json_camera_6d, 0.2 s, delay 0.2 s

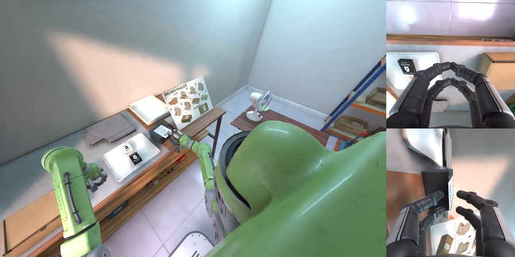R -144 47 895, -82 -33 48, -9 -75 -66, 23, tips 18 -20 146, 18 19 145, -18 18 146, -18 -19 146. L -435 237 606, -17 56 81, -71 50 -50, 0, tips 18 4 146, 18 -6 146, -18 -4 146, -18 6 146. Base. Head -45 45. Camera 747, 0 -71 -71
{"right": {"position": [-0.144, 0.047, 0.895], "rotation": [-0.572, 0.580, -0.580, -0.085, -0.745, -0.662], "gripper": 0.023, "thumb": [0.018, -0.020, 0.146], "index": [0.018, 0.019, 0.145], "middle": [-0.018, 0.018, 0.146], "ring": [-0.018, -0.019, 0.146]}, "left": {"position": [-0.435, 0.237, 0.606], "rotation": [0.684, 0.659, -0.313, -0.710, 0.501, -0.496], "gripper": 0.000, "thumb": [0.018, 0.004, 0.146], "index": [0.018, -0.006, 0.146], "middle": [-0.018, -0.004, 0.146], "ring": [-0.018, 0.006, 0.146]}, "base": [0.000, 0.000, 0.000], "head": [-0.786, 0.784]}

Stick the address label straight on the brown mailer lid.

{"right": {"position": [-0.167, 0.038, 0.910], "rotation": [-0.574, 0.582, -0.576, -0.048, -0.726, -0.686], "gripper": 0.016, "thumb": [0.018, -0.015, 0.147], "index": [0.018, 0.016, 0.147], "middle": [-0.018, 0.015, 0.147], "ring": [-0.018, -0.016, 0.147]}, "left": {"position": [-0.436, 0.237, 0.606], "rotation": [0.684, 0.659, -0.313, -0.710, 0.501, -0.495], "gripper": 0.000, "thumb": [0.018, -0.017, 0.133], "index": [0.018, 0.025, 0.126], "middle": [-0.018, 0.026, 0.126], "ring": [-0.018, -0.024, 0.127]}, "base": [0.000, 0.000, 0.000], "head": [-0.786, 0.784]}
